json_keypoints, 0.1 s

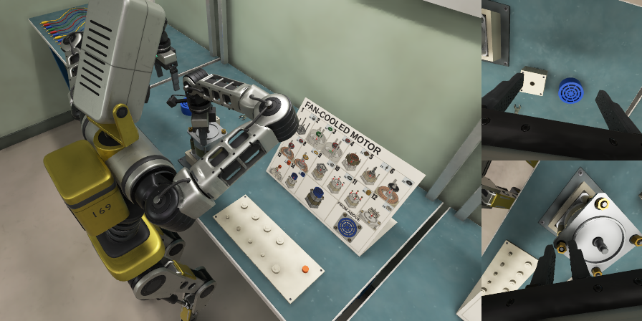R 297 31 181, 0 0 -100, 60 80 0, 21. L 352 334 226, 0 -1 -100, 0 100 -1, 110. Base. Camera -79 -614 863, 43 53 -73, 77 -64 0
{"right": {"points": [297.0, 30.2, 301.4, 284.8, 14.0, 181.3, 309.6, 47.0, 181.5]}, "left": {"points": [351.6, 334.3, 345.8, 351.9, 398.6, 225.5, 351.7, 268.7, 226.2]}, "base": [0.0, 0.0, 0.000]}

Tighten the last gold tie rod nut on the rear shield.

{"right": {"points": [297.2, 30.1, 301.4, 294.2, 10.1, 181.3, 300.3, 50.9, 181.5]}, "left": {"points": [351.5, 334.4, 345.9, 351.8, 398.8, 225.5, 351.7, 268.8, 226.2]}, "base": [-0.1, 0.0, 0.000]}
